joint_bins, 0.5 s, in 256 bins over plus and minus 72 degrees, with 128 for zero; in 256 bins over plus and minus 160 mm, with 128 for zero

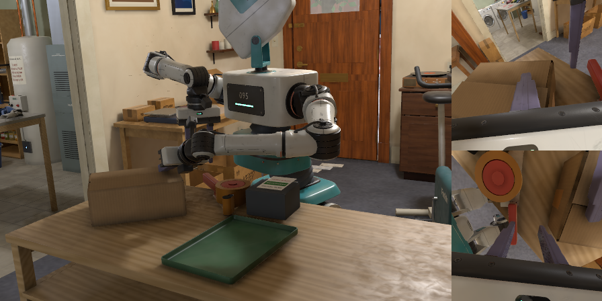R joints 114 5 -96 96 -66 87 20, 358 40 118, 0 -5 -100, 93 -37 2, 52. L joints 76 50 -79 94 -41 52 -77, 494 46 120, 1 -91 -41, -99 6 -15, 0. Torso joints 310. Base. Camera 1144 1340 517, -55 -80 -24, -82 57 -6

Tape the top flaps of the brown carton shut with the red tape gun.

124 114 125 127 128 129 127 103 128 128 128 128 128 128 128 0 128 128 128 128
